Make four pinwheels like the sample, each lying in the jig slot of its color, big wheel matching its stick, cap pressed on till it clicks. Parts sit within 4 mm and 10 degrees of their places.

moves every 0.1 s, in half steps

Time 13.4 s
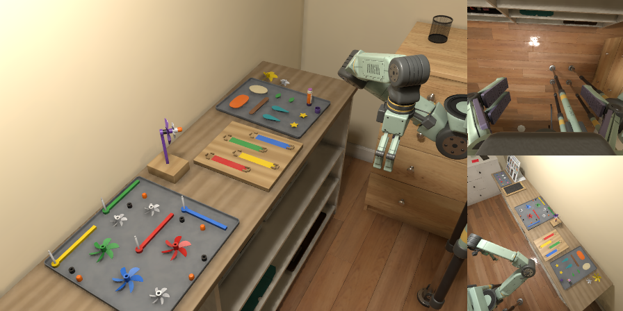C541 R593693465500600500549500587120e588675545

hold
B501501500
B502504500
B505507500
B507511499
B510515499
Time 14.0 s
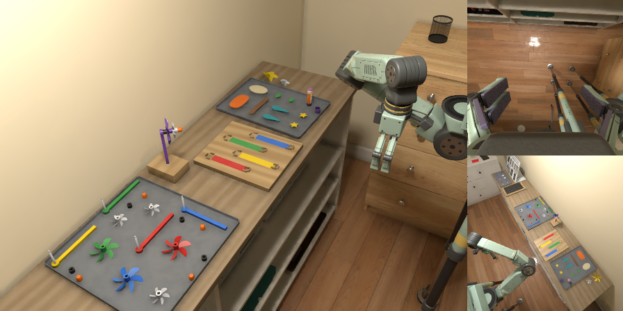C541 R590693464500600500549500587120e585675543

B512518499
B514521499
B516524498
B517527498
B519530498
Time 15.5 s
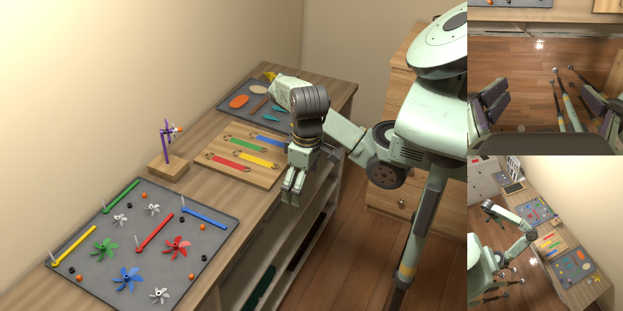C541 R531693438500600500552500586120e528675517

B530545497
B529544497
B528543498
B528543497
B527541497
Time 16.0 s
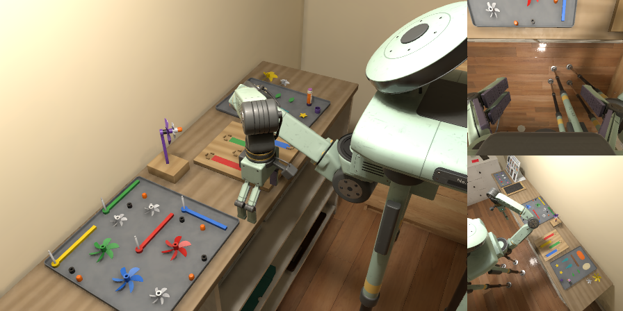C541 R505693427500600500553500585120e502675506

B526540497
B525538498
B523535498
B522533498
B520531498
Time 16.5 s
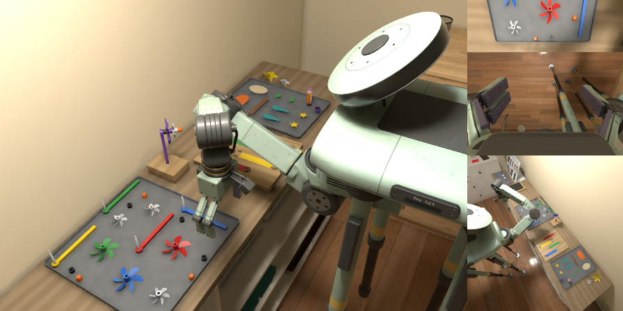C541 R483693418500600500553500585120e481675497

B519529498
B517525498
B515522499
B512519499
B510516499
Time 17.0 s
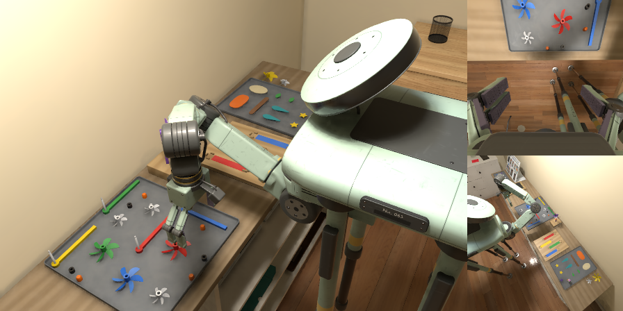C541 R468693412500600500554500584120e467675491

B508512499
B506509499
B503506500
hold
hold
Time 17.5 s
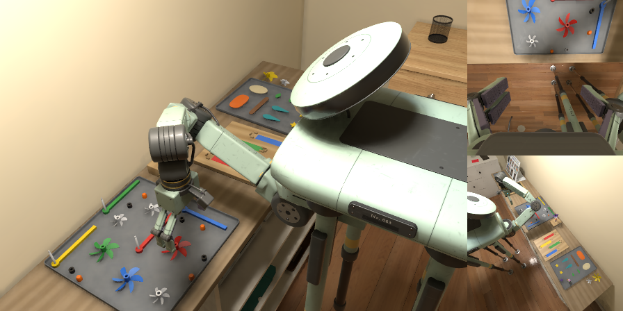C541 R464693409500600500554500584120e463675489

hold
hold
hold
hold
R478506510500510500460e516492518
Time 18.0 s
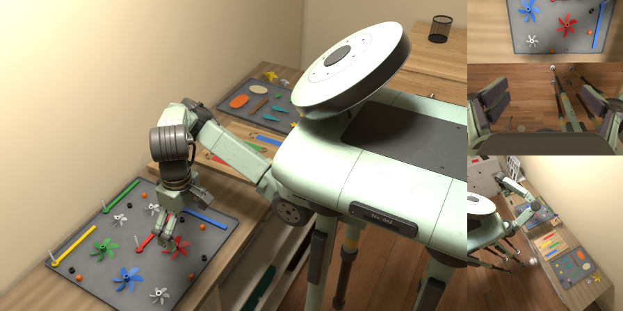C541 R464693410500600500554500584120e463675489

R454514518500520500460e529484531
R433522530500530500460e526494534
R420526535500536500460
R410528537500540500460
R407528538499542502460
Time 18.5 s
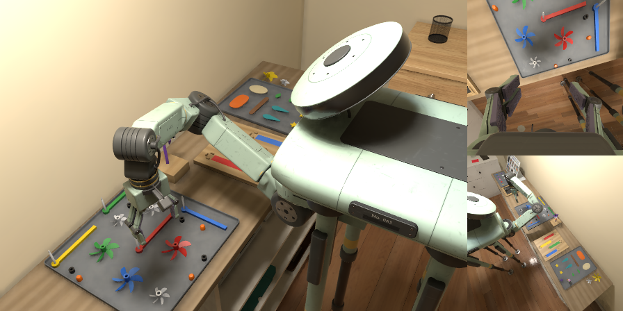C541 R443700418501600500578499562084e467675496

R409528539499542502460
R409528539501542503460
R407530538501542503460
R407528538499540502467
R407528538499540502500
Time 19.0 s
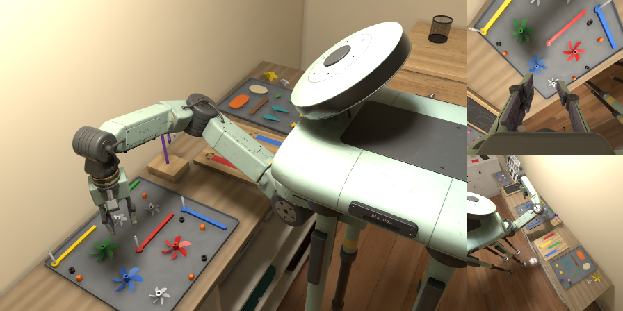C541 R418707429501600500596499529039e467679498

R408528537501542503500
R405530537501542503500
R410528537501540503500
R409530539502542501500
R408530537499542502500
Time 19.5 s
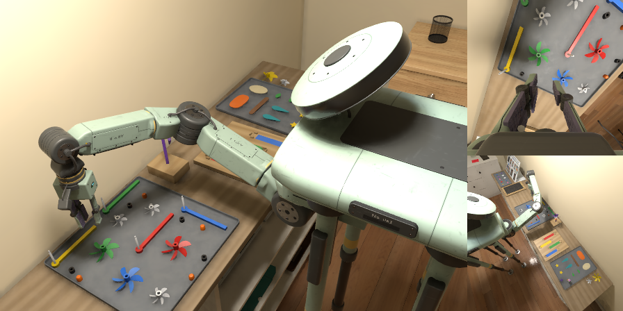C541 R393716440501600500599499489029e462681493

R409530535501540503500
R408530537501540503500
R411532534501540503500
R414536533501540503500
R435534525501532503500
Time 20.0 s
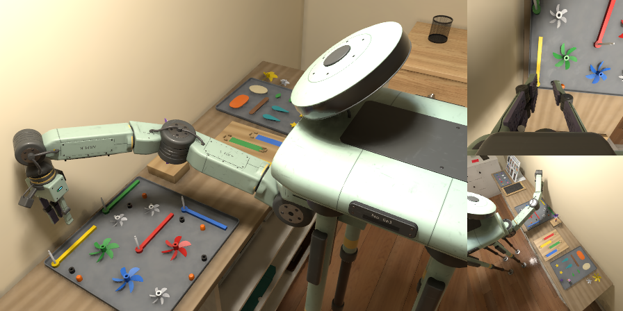C541 R370724450501600500589499454029e453686479

R456530515501522503500
R478518505501512503500
hold
hold
hold
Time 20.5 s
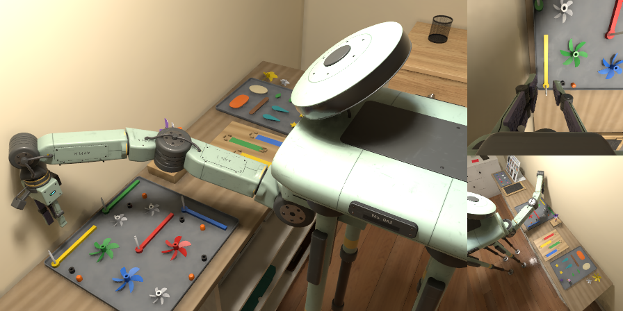C541 R366728451500600500585500447029e450689473

R503522499500498500492
R505544498
R504554500
R503548499
R500528500
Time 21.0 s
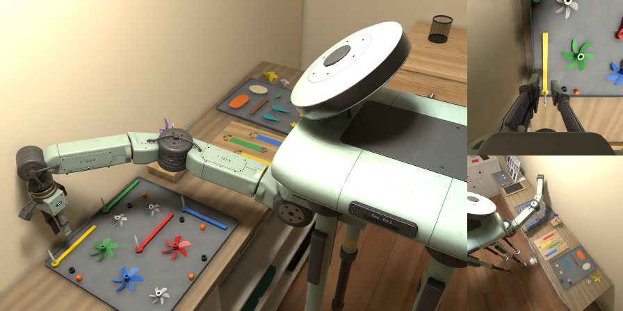C541 R367738451500600500585500448021e451693479

hold
hold
hold
R500526500
R501554498
R502570501
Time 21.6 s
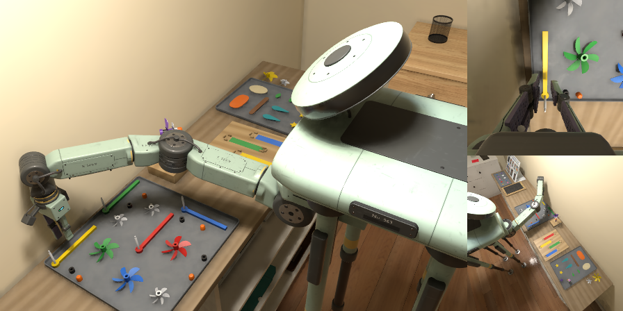C541 R367744451500600500585500448021e451697481

R502566501
R501554498
R500542500
R500524500
hold
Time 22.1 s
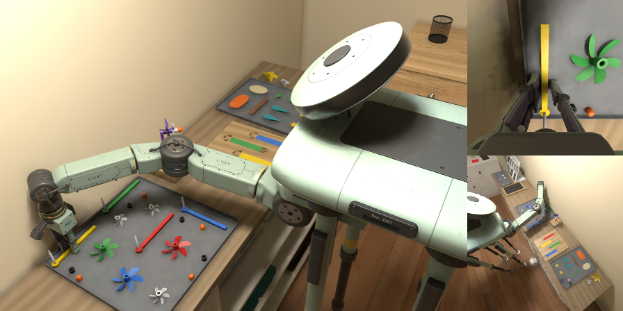C541 R367757451500600500585500448021e451703483

hold
R500498500500500500480
hold
hold
hold
hold
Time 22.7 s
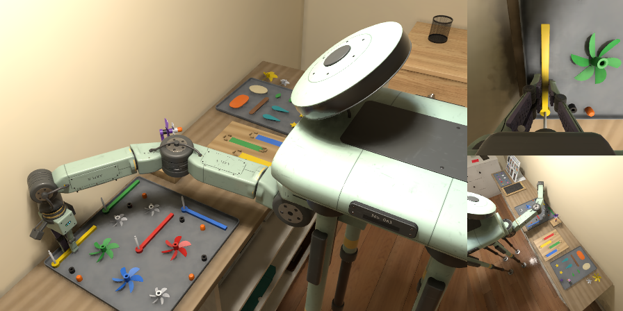C541 R367757451500600500585500448012e451703483

hold
hold
hold
R509476504500504500500
R522456515500512500500
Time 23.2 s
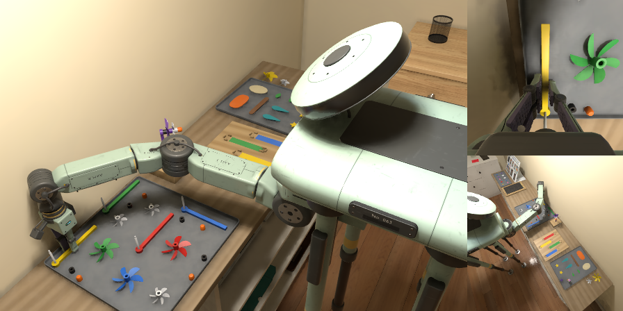C541 R367756451500600500585500447011e451702484

R548452534499520502500
R576464551500526500500
R589476559500530500500
R595488562499530497500
R594494564499530497500
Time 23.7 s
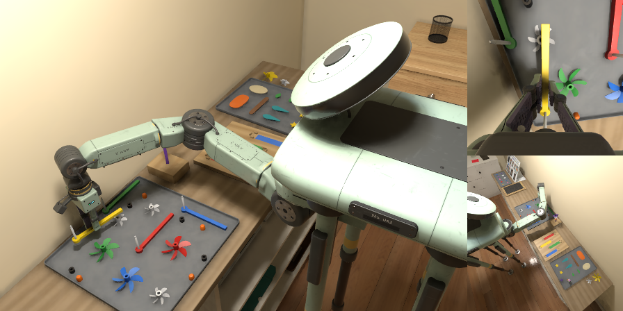C541 R387747464498600501570502428011e467695506

R595498562499530497500
R595500562499530497500
R596500565499532497500e590502566
R594500564499530497500e590502558
R593500561499530497500
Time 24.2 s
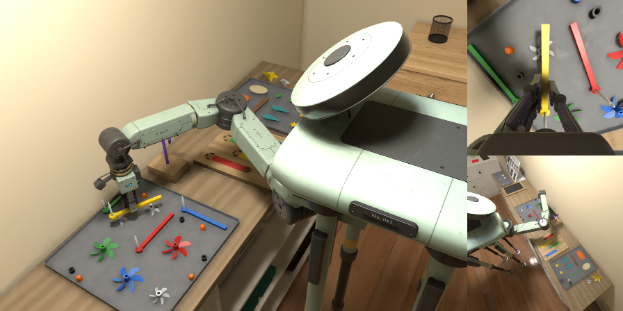C541 R412746481498600500547501412011e491694525

R593500561499530497500
R593500561499530497500
R594500564499530497500
R594500564499530497500
R594500564499530497500
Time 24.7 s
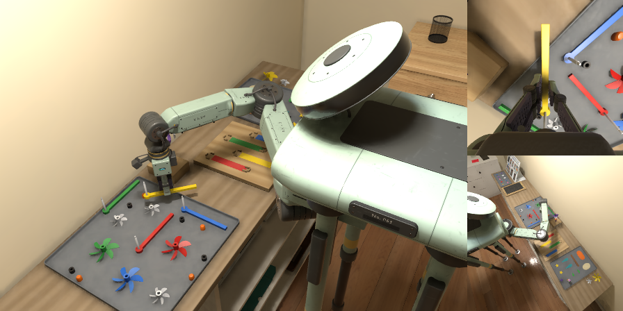C541 R437746497499600500521500402011e520693535

R595500562499532497500
R593500561501530498500
R594500564501530498500
R592500563498530499500
R594500564498530499500e609516480
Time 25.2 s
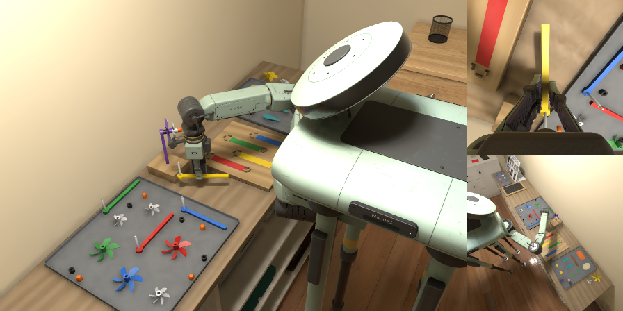C541 R463746514499600500492500400011e551694534

R595500562501530498500
R593500561501530498500
R593500561501530498500
R594502564501530498500
R592504563501530498500
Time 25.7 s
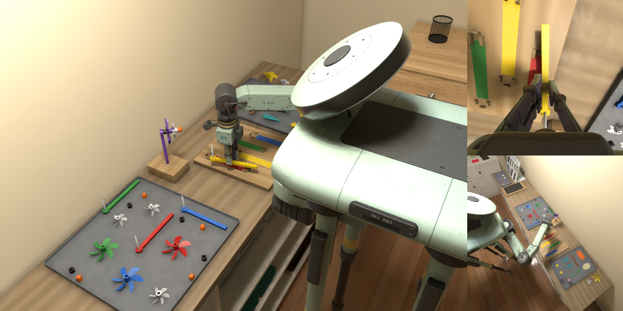C541 R488746531500600500465500406011e578697524

R587508558500528500500
R569514546500522500500
R549518532501518498500
R524512515
hold
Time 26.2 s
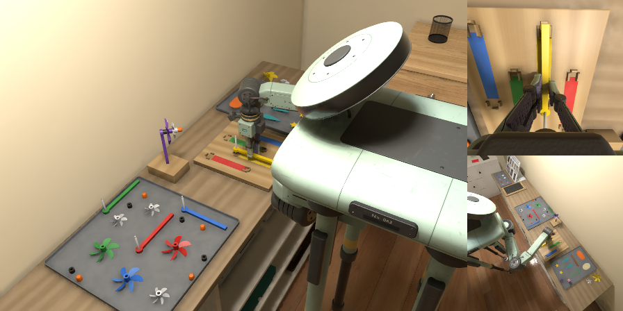C541 R504750541500600500448500415011e591700516

R500500500500500500500
hold
hold
R502508501
R502518501
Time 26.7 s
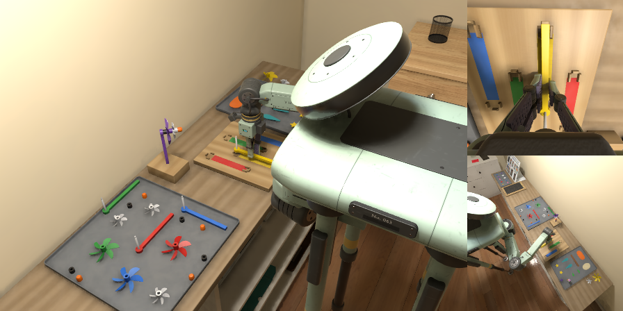C541 R505751542500600500448500415011e591700516

R502522501
R502518501
R500510500
hold
hold
hold
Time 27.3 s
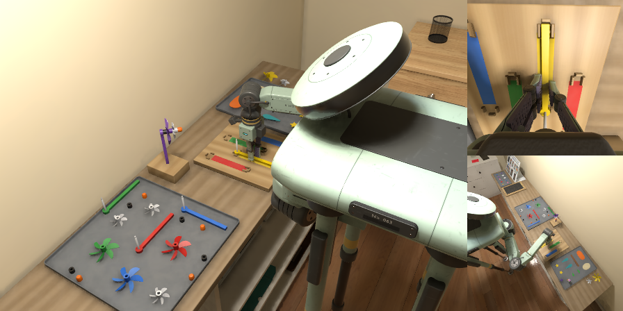C541 R505754542500600500448500415011e591702516

R500502500500500500517
hold
hold
hold
hold
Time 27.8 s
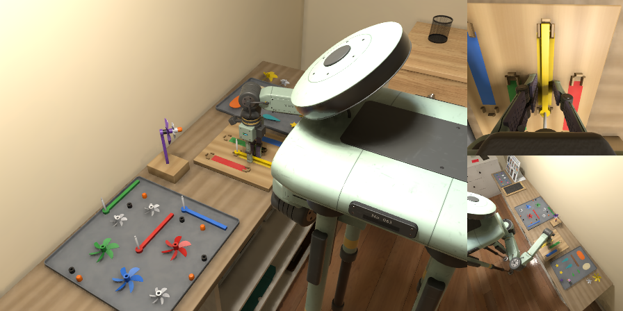C541 R505754542500600500448500415028e591702516

hold
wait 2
R500476500500492500500
R499448497500482500500
R487428485500472500500
R470424470500466500500e477438502
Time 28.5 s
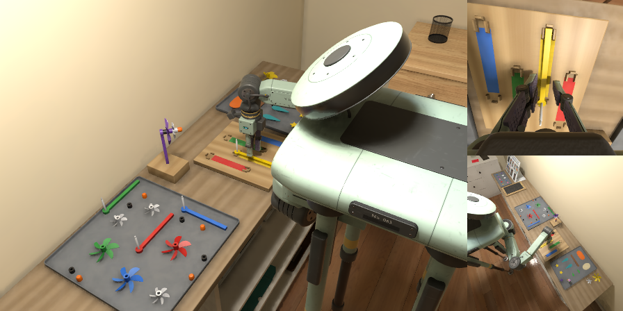C541 R505747541500600500456500410028e590698516

R449448450500464500500e464440510
R434476434500464500500
R426492426500462500500
R425496423499462502500
R427498424497462501500
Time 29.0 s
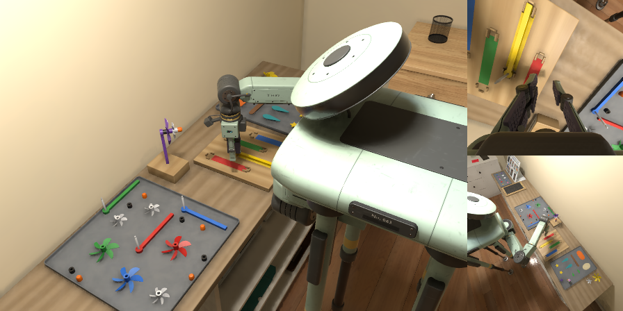C541 R487737523500600501492501400028e576688523

R425500423498462499500
R423500424500462500500
R425498423499462502500
R427498424499462502500e400506530
R426498426499464502500e393508525
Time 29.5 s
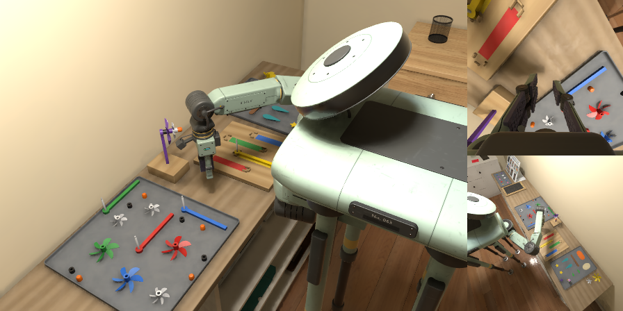C541 R467736502500600501528501404028e551686532

R426500426497464501500
R427498424500462500500
R427498424500462500500
R426498426499464502500
R426498426499464502500
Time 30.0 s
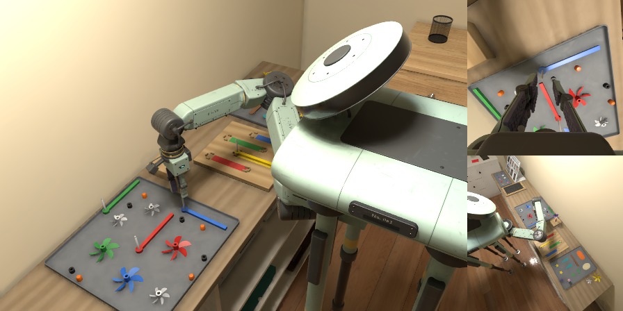C541 R446736482501600500559500420028e521684532

R426498426499462502500
R426500426499462502500
R429504429499466502500
R447512444499472502500
R466520464499478502500
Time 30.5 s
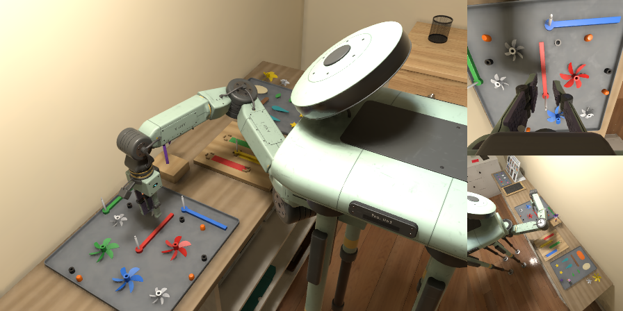C541 R428737463501600500582500443028e494684524

R484516486
R495506497
hold
hold
R500526500500498500500
